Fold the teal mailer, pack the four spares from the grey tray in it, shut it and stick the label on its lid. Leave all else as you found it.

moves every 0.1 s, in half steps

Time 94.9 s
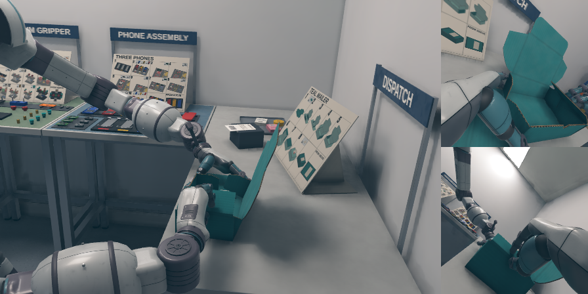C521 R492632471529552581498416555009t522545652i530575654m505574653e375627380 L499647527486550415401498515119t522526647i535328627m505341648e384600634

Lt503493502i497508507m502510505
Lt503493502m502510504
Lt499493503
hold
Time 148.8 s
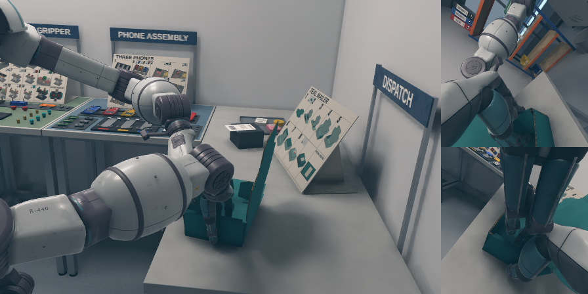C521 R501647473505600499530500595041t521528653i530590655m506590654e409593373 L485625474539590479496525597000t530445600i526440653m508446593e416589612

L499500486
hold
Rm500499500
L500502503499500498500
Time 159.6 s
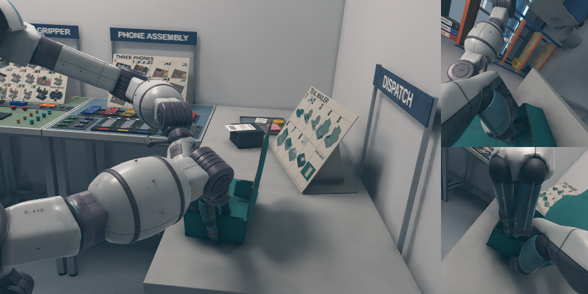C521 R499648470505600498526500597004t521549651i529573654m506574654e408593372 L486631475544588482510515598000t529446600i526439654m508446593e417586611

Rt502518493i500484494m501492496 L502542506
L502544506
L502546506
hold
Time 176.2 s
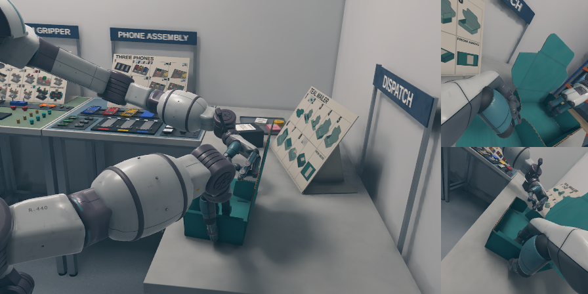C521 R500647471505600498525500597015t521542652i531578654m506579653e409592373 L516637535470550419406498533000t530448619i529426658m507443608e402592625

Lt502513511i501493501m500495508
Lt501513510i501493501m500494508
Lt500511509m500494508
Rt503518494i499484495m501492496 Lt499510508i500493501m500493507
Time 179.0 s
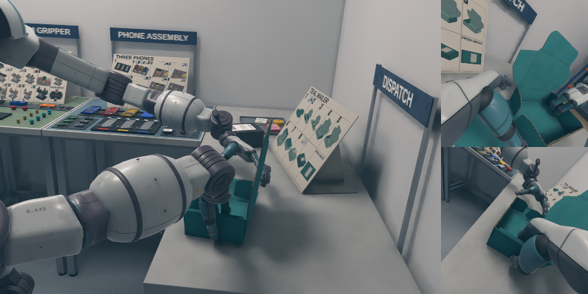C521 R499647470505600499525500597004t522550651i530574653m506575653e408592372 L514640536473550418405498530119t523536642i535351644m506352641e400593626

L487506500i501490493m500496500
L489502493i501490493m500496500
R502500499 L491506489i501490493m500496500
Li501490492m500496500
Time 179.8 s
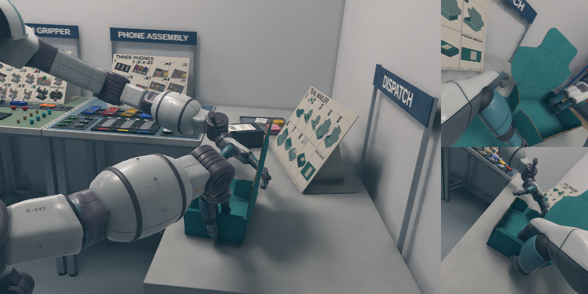C521 R499647470505600498525500597004t522550651i530574653m506575653e408592372 L512640535474550417404498529119t523536642i537329627m506341641e397594628

L499508486i501494493m500496499
L494516474i501495494m500495499
Rt501516495i499486495m501492497 L490520469m500495499e502506493
L489518470m500496499
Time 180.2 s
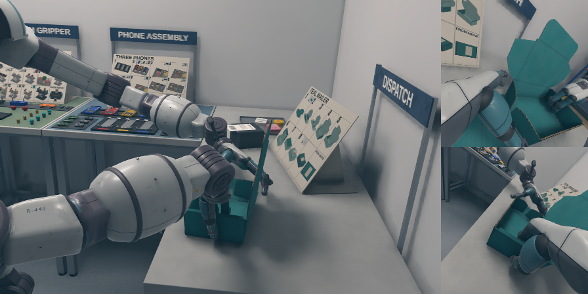C521 R499647470505600498525500597004t521550651i529574653m506575653e408592372 L510644529474550417404498529119t523536642i538323620m506334640e398595626

L489512473m500496499
Rt501517494i500485495m500491496 L487512474m500496498
L492508478m500496498
L495508481m500496498
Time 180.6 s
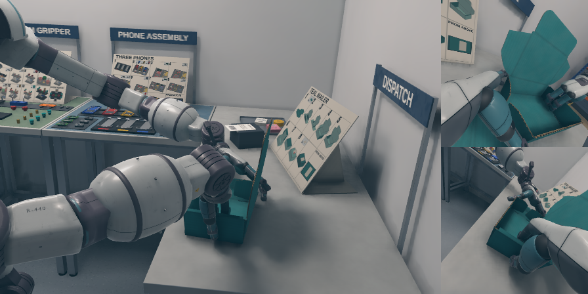C521 R499647470505600498525500597004t521550651i530574654m506575653e409592372 L508646524474550417404498529119t523536642i538323620m506329637e397596626

L497506487m500497499
L498504491m500497499
Lm500497499
L499500498m500497499
Lt501500500m500496498
Lt503502499m500496498
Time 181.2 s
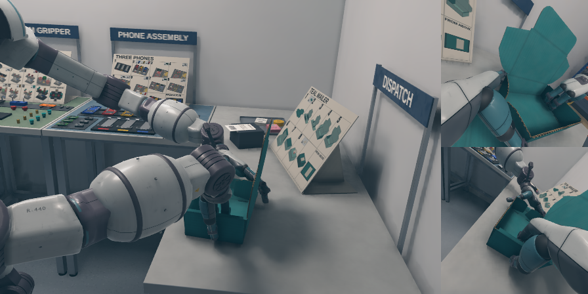C521 R499647470505600498525500597004t521550651i530573654m506575653e409592372 L508647523474550417404498529119t523536642i538323620m506323635e398597625

Lt503499501i498507508m500508507
Lt507499501i497504505m499513509
Lt509498501i495504505m499513509
Lt506488506i494504504m499514508
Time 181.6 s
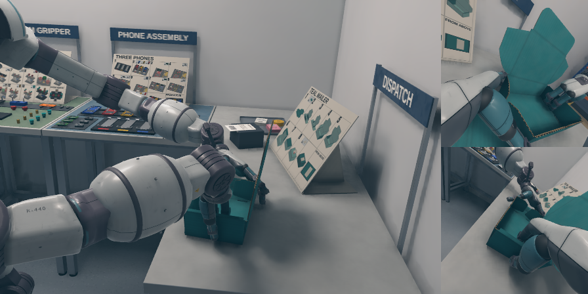C521 R499647470505600498525500597004t521549652i530573654m506574653e408592372 L508647523474550417404498529119t529536642i534326624m506334643e398597625

Lt503481509i493506506m500514507
Li495508507m500514507
Li499508507m500514506
Li502506506m501514505
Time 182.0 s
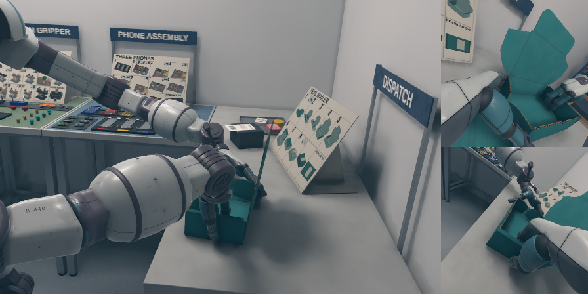C521 R499647470505600498525501597004t521549652i530572654m506574653e408592372 L508646523474550417404498529119t531525648i528333630m505346650e397597625

Lt502492503i503503503m501515505
Lm502515505
hold
Li502504504m500515504
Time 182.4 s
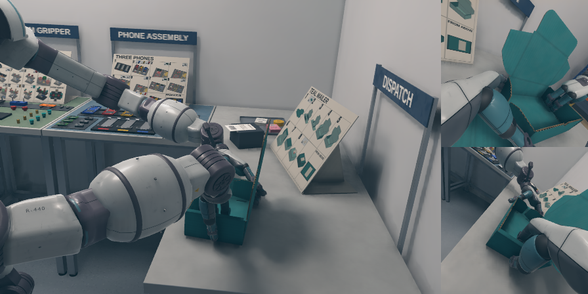C521 R499647470505600498525501597004t521548652i530572653m506574653e408592372 L508646524475550417404499528119t532527647i529334632m506352652e397597625

Lt500490504
Rt501517494i500488496m500493497 Lm500514504
Rt500513495i500490496m500494497
Rt500511497i500492497m500495498 Li502502502
Rt500509497i500493497
Rt500509497i500495498m501496498
Rt500508497m501497498
Ri499496499
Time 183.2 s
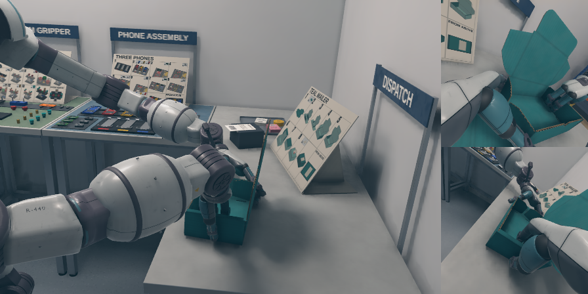C521 R499647470505600498525500597005t521547652i530571653m506573652e408592372 L508646523476550417404499527119t533527647i529335633m506352652e397597625

Rt500508498i499497499m500498499
Rt500507498
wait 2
Li503511509m500486494
hold
Lm500486493
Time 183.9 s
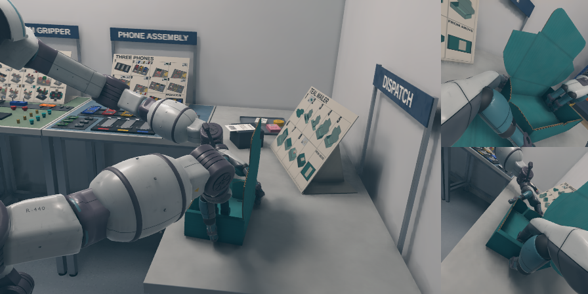C521 R499647470505600498525501597006t521546652i529571653m506573652e408592372 L508647524475550417404499528119t531523648i531338636m506342648e397597625

Lt502493503m500491495
Lm500496498
Lt503493502m500499501
Li500507506
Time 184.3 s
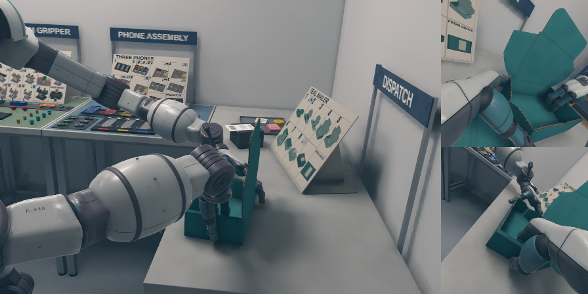C521 R499647470505600498525501597006t521546652i529571653m506573652e408592372 L508646524475550417404499528119t531524648i532338636m506334644e397597625

Rm500499500
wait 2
Rt501515495i500494497m500497498
Rt502522492i500489496m500494497
Rt502523492i500489496
hold
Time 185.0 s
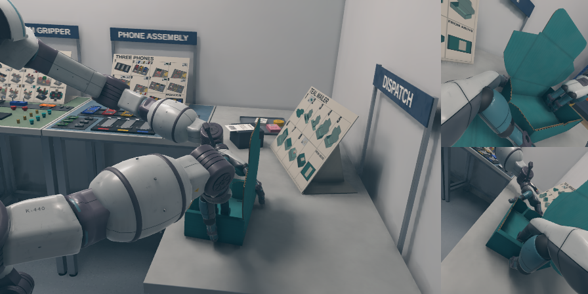C521 R499647470505600498525501597004t521547652i530570653m506572652e408592372 L508646524475550417404499528119t532525647i531339636m506335646e397597625

R500504503
R501508504
R501512504t502522491
R501514504
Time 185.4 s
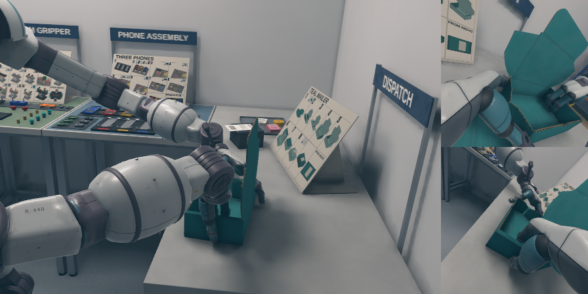C521 R499648470505600498525500597004t521547652i530570653m506572652e408592372 L508646524476550417404499528119t531524647i532339636m506335646e397597625

R501516504
R503518503
hold
Rt504524491i499489496m500496500
R501510504
R501506504
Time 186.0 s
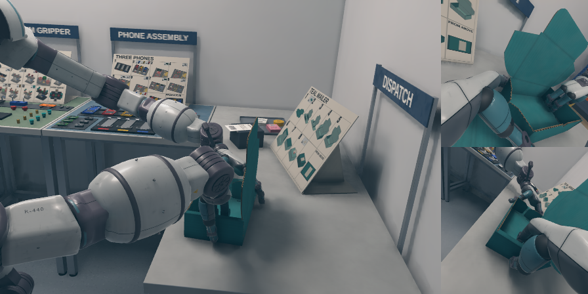C521 R499648470505600498525500597003t521547652i529570653m506572652e408592372 L508646524476550417404499528119t531524647i532339636m506335646e397598625

R501506504
hold
hold
R502504506t502512496i500494498m500498499
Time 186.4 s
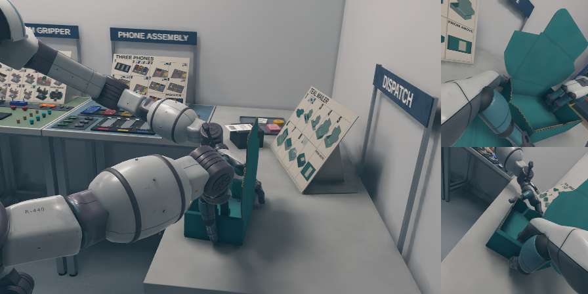C521 R499648470505600498525500597004t521547652i529570653m506572653e408592372 L508646524476550417404499528119t531524647i532339636m506335646e397598625

R503502510t500499500i500499500m500499500
R503500513i500501500m500501500
R503500513i500502500
R502500512t500503499i500502500m500502500
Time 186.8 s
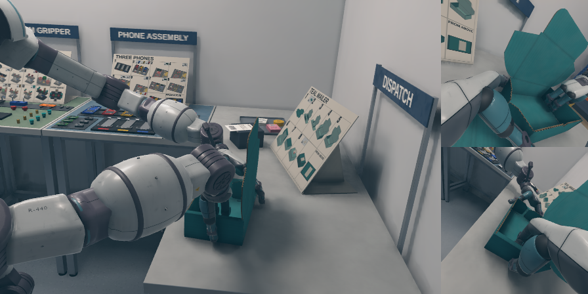C521 R500647471505600498525501597012t521540654i529571653m506572653e409592373 L508646524475550417404499528119t531524647i532339636m506335646e397597625

R502500509i500501500m500502500
Rt500502498i500505500m500506500
Rt501497499i500512501m500509501
R501502504t501495499i500515501m500509501
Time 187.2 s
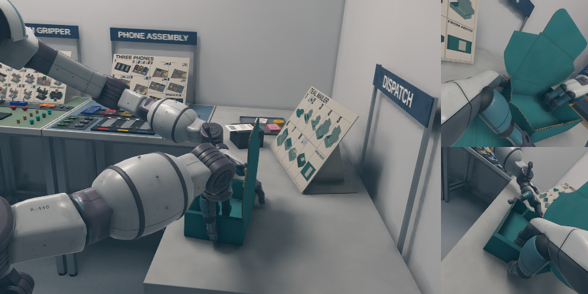C521 R500647472505600498525501597020t520536653i529576653m506577653e409592373 L508646524475550417404499528119t532524647i531339636m506335646e397597625

Rt501497499i501512501
Rt501500499i501503501m500503501
Ri500497500
Rt501502500i500497500
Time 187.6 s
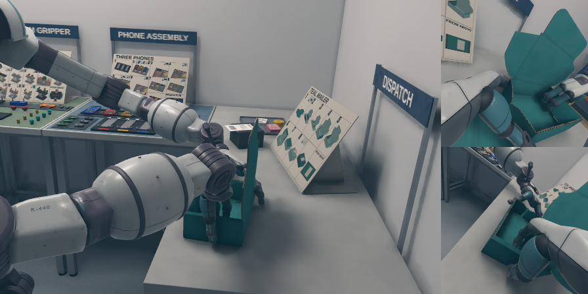C521 R500647472505600498525500597037t521528653i530587655m506585655e410592374 L508646523474550417404498529119t533524648i532342638m506335646e397597625

R500500500504500499500t500503500m500499500
R498494494517498496500t501508499i500497499m500497499
R496488488528498493500t501515497i500493498m500495498
R496484485534498491500t501518496i500492498m500495498
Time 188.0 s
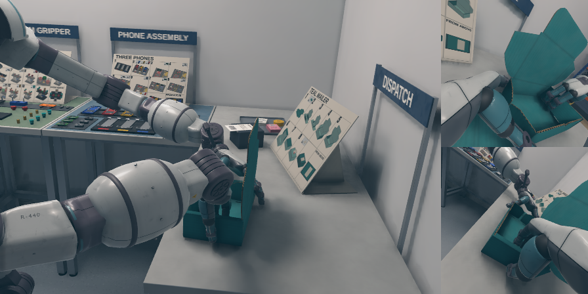C521 R500646472508599509524489597032t521531653i530583654m505583654e405595371 L508646523474550417404498529119t533524647i532342638m506335646e397597625

R498482488536498491500t501514497i500495499
R499480493538498492500t501510498m500497500
R499478493538498492500t501507499i500499500m500499500
R501478492536498491500t500505500i500502501m500501501e462536498
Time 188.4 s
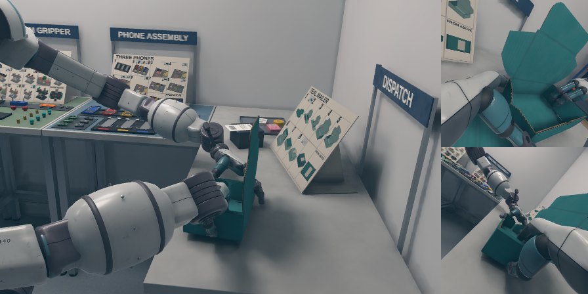C521 R499641470514593535521463590025t522534652i530579653m505580653e395602367 L508646523474550417404498528119t533524647i531342638m506335646e397597625

R498478491536498491500t500503500i500503501e464538503
R498478491538498492500t500502500i500503501m500502501e463546512
R497480490538498492500i500503501e464550519
R498484491536498491500t500502499i500502500e469550525
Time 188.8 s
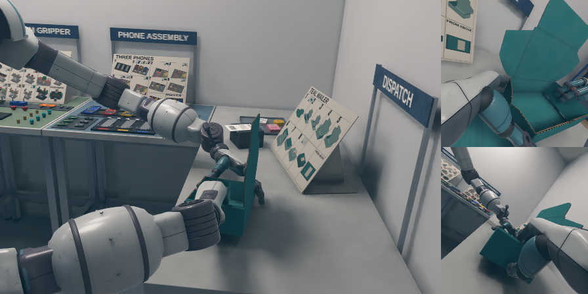C521 R499635468518579558516439578032t521530654i530583654m505583655e388610369 L508646523475550417404498528119t533523648i532342639m506335646e397597625

R499486493535498492500
R501490492532498495500t500503499i500501500
R499492493526498497500
R500496497517500499500t501509499i500497499m501497498 Lm500501500
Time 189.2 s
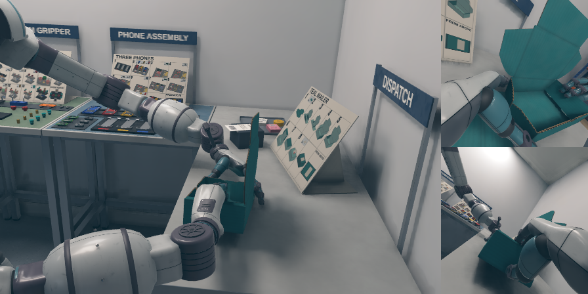C521 R499632467521564574512423563040t521526653i530586655m505585656e383619374 L508646523474550417404498529119t534522648i532343640m506335646e397597625

Rt502513498i500495499m501496498 Li501504503
Li501505503
hold
Ri500496499 Li501504503
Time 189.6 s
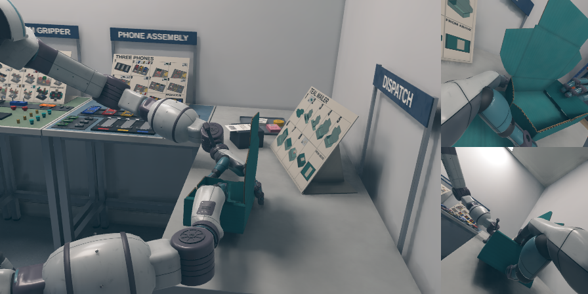C521 R499632467521562575513422561040t521525654i530586654m506586655e382620375 L508646523474550417404498529119t534521649i532345640m506336646e397597625

Rm500495498 Li502505504
R498500501
R499502498
R500504497i499497500 Lt499494502
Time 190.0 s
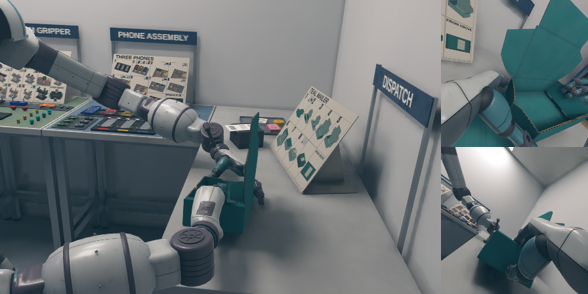C521 R499632466521562575513422561040t521525654i530585654m506585655e382620375 L508646523474550417404498528119t535522648i533346641m506336646e397597625

R500506497 Li501503502
R499508498t502514498 Lt500494502
Rt502515498i500495499m500494498 Lt501494502
R498504501 Lt501495502i501505503
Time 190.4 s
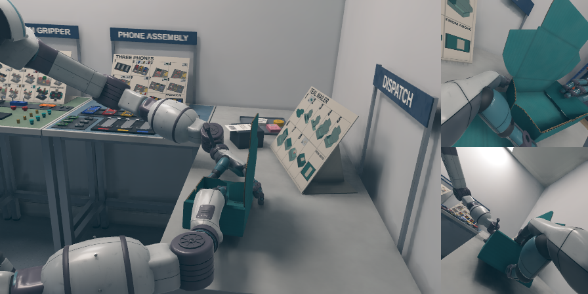C521 R499633466521562576513422561038t521527653i530586655m506585655e382620375 L508647523474550417404498529119t534520649i534347642m506336646e397597625

Rt502515498i500494499m500493497 Li501507504
Rt502516497
R500500503
Li501503502
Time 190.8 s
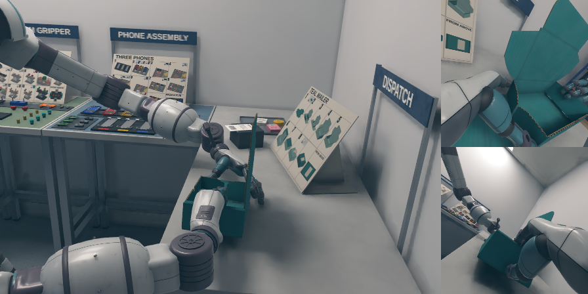C521 R499634465521562576513422561037t521527654i530584654m506584655e382620375 L508646523474550417404498529119t534519649i534354646m506336646e397597625

Rt502518497
R501500504502500499500 Lt501498501
Rt503520496i500494499m500493497 Li501503502
Li502505503
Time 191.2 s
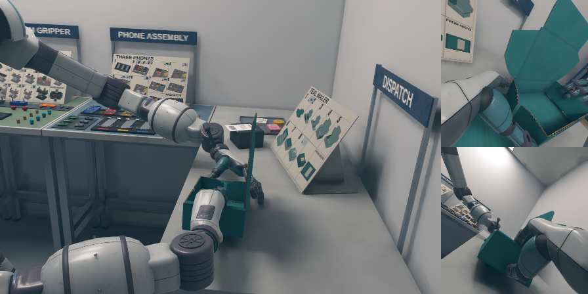C521 R499634465521563575513422561036t521528654i530584654m506584655e382620375 L508647523474550417404498529119t534518650i535354647m506336646e397597625

Rt503521496i500493499 Li502508504
Ri500493498m500492496
Rt504518496i500492498m500490496
Rt504517496i499492498m500489496 Lt501494502i501504502
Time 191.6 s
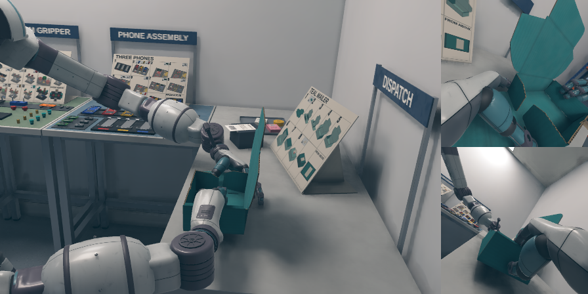C521 R499634466521562575512422561026t521534653i530580653m506582654e382620375 L508647523474550417404498529119t535518650i537361650m506336646e398597625

Rt504518495 Lt500491503i501506503
Rt504520494 Lt499491503i501507503
Lt498495502i501507503
Rt505522494i500493498 Lt498505498i501492496m500491494
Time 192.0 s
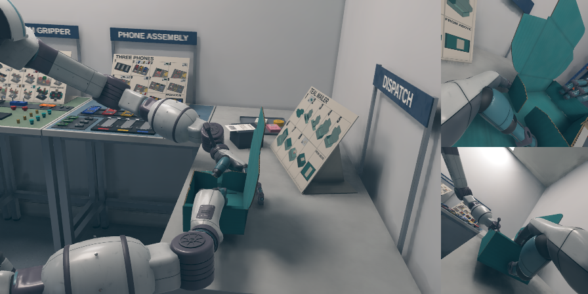C521 R499634466521563575512422562025t520534653i529579653m506581654e382620375 L508647523474550417404498529119t536512652i538368653m506336646e398597625

Lt498511496i502494497m501487491
Rt506523493i500492498m500489495 Lt500515494i503493497m501487491
Lt501512495i503490495m500491493
Rt506523493i500491498m501488495 Lt502504498m500494495
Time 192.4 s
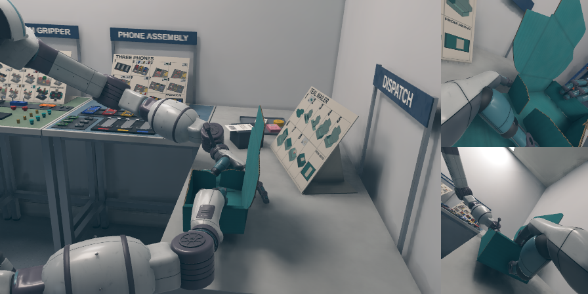C521 R499634466521563575512422562022t520536652i530578653m505580654e382620375 L508647523474550417404497529119t538524647i541357648m506321635e398597625

Lt503494502m500495496
Lt500493503i501494497
Lt495491504
Lt491487505i501495496
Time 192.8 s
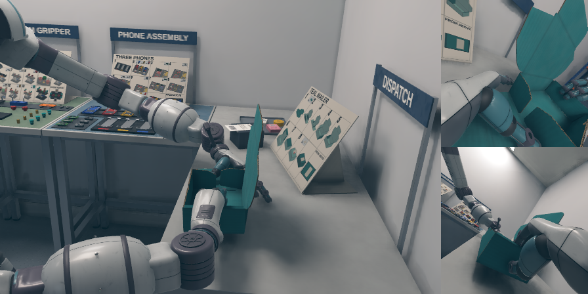C521 R499634465521563575512422562021t520536652i530576653m506579654e382620375 L508647523473550418404497529119t541521648i542351645m506316631e398597625

Lt492489504i501493495
Lt494494502i502491493
Lt497502500i502489492
Lt497509497i502490492
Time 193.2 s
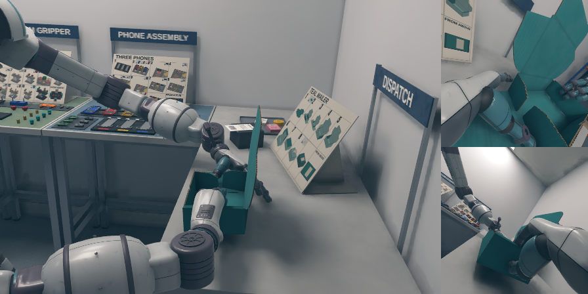C521 R499634466521563575512423562021t520536652i530577653m506579654e382620375 L508646523473550418404497529119t533513652i544340636m506316631e398597625

R500500500t507521494i499494498m500490495 Lt503507498i500496497
R500506500t507516496i499497499m500492495 L501498507t501507498i500498499
R500512500t506512497i499500500m500493496 L504496517t499505498i500498498
R500518500t505509498i500501500m500495497 L506494521t494500500
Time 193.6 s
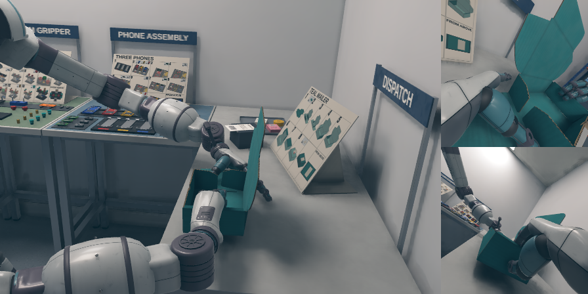C521 R499635466521563575512422562021t522537652i529578653m506579653e382620376 L508646524474550417404497529119t537522649i545335632m506316631e398597625

R499520498t503507498m500496498 L506492521t497497501i500498498
R499520498t502505499i500499500m500496499e497506505 L507488525t503497501i500498498
R500516500t500504499m500497499 L508484529t505497501
R500516500 L511480532t501503499i498498498e502484512
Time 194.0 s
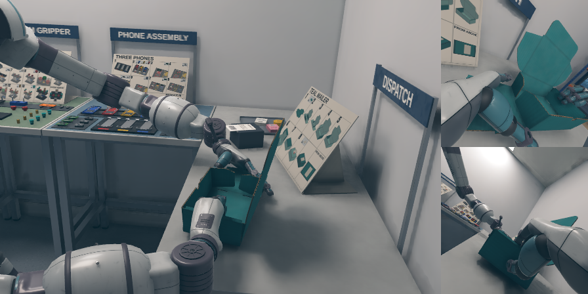C521 R499639465521562576512422561022t525537652i530581654m506578653e382621377 L510644529474550417404498529119t536519650i544336634m506316631e397596627

R500516500t498504500i500497500 L511476535t498507498i497498498e502482512
R500512500 L510472538t497506498i497498498e500482513
R500506500m500498500 L511474535t495506497i497498498e500484510
R497506500t498505499i500497499m500497500 L506484523t495506498i497498498
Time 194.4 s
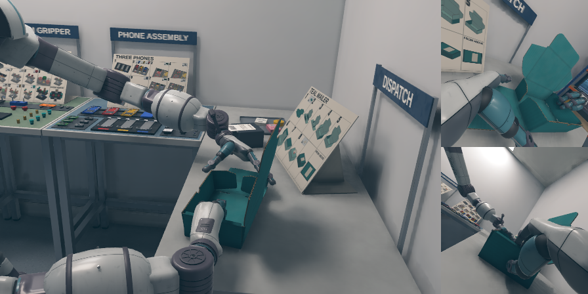C521 R499642466521562576512421561022t524537653i530580654m506578653e381622378 L512638537474550417404498529119t534526648i540339636m506316631e397592629

Lt496505498i497498498
Lt500503499i497498498
R500502500m500497499 Lt499503499i498498498
L500496500i499498499
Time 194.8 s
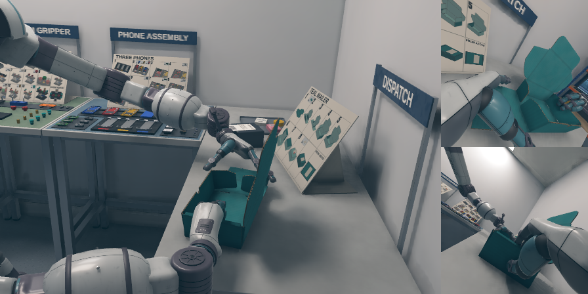C521 R498642465521562576513421561021t523537653i529580654m506578654e381622378 L512637538474550417404498529119t531524648i535342638m506316631e397591630

R501496507490500503500 L493464504500502497500t499503499
R500492516477500506500 L484430505502506493500t499503499
R501490520469500507500 L476426499509510485500t500503499i500498499
R500498518468500505500 L470450488514516479500t500503499e493468523
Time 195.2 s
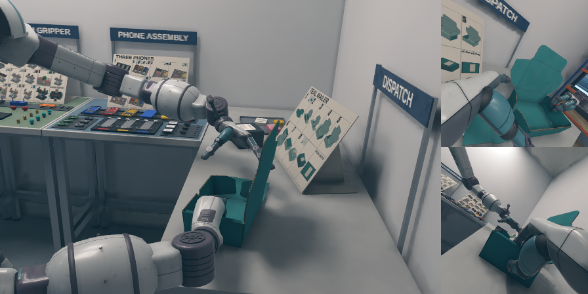C521 R498642468518573566515431571020t523538653i529580654m506577654e384617373 L509626539474554420406503533119t530525648i535339636m506316631e395586634

R503502516467500507500 L474466480514518476500t500503499i500498499
R504506512465500508500t499504499 L481470480514518476500
R503508513464500506500e545442479 L480478478514520476500
R502508512462498508500t499502500i500498500 L479480481513520474500t499503499i500498499
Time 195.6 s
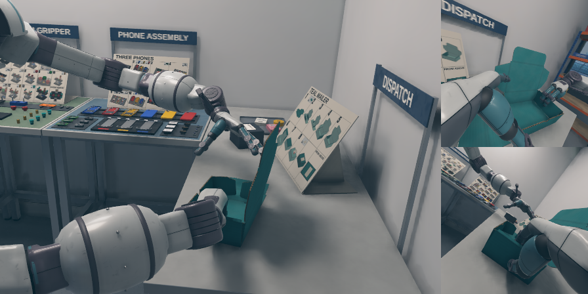C521 R499643470514588545518453586017t522540652i529579654m506576653e392606368 L504621535475567430413515546119t530527647i535338635m506316631e395582637

R502508512462498508500 L476480481513518474500t499503499
R502510512464500506500 L476480481514518476500t499502499i500498499
R502508512465500505500t500503500i500497500m500498500 L478480479515518475500t500503499
R503508510467500507500m500498500 L478480479515518475500t500503499
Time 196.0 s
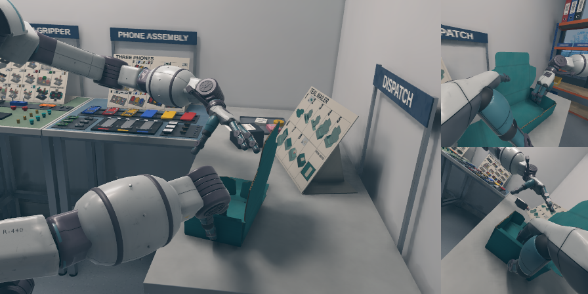C521 R499645471509598520520479596016t521540653i529578654m506575653e402596369 L499617531480578441424526559119t530527647i536336634m506316631e395581638

R503508510467500507500 L475482479514518476500t500503499i500498499e502484506
R502508512468500505500t500504499i500497499m500497499 L475482479514520476500t500503499e502484506
R501506507480500504500t500505499 L478482479513520474500i500498499e504486505
Rm500498500 L478486479514518476500t500503499e503490503
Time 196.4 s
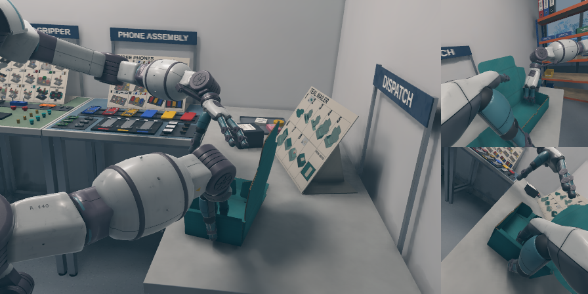C521 R499647472505600500520499598014t521540653i529576654m506573653e410591373 L495614528487586450437532571119t530524648i536335633m506316631e395577639

L486490486509510485500t499503499e501494502
Ri500498500 L495492494503504495500t499503499i500499498
L500500500t500503499i500499498
R501500502i500497499m500498499 Li501497497
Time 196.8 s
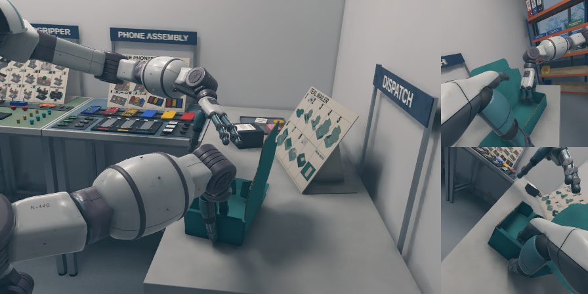C521 R499647472505600499520500598012t521541653i529576654m506573653e410591373 L492612525493589456445533577119t530524648i536333630m506316631e395576639

Rt500504499 Lt499488504i497509508m499523516
Lt498448498i489547527m499587520
Rm500498500 Lt499425471i488587527m501620478
Ri500497500 Lt501434448i495586513m503592446
